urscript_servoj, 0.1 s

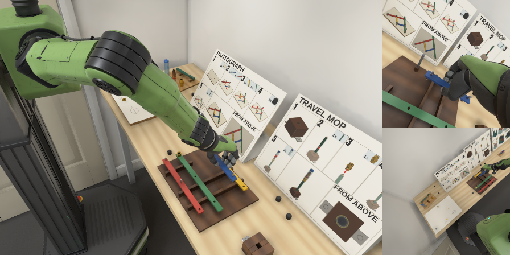R joints -49 124 108 -10 116, 491 -371 115, 0 1 -100, 99 16 1, 12, tips 16 37 122, 21 64 125, 5 65 124, -13 65 122. Torso joints 677. Base. Camera 196 -900 755, 27 72 -64, 94 -35 0
servoj([-0.8567, 2.1572, 1.8784, -0.1805, 2.0328])
rq_move(222)
set_thumb([0.016, 0.037, 0.122])
set_index([0.021, 0.064, 0.125])
set_middle([0.005, 0.065, 0.124])
set_ring([-0.013, 0.065, 0.122])
set_torso([0.677])
set_base([0.000, 0.000, 0.0000])

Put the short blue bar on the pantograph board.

servoj([-0.8620, 2.1610, 1.8761, -0.1813, 2.0365])
rq_move(255)
set_thumb([0.019, 0.059, 0.112])
set_index([0.020, 0.047, 0.119])
set_middle([0.005, 0.059, 0.122])
set_ring([-0.013, 0.063, 0.121])
set_torso([0.683])
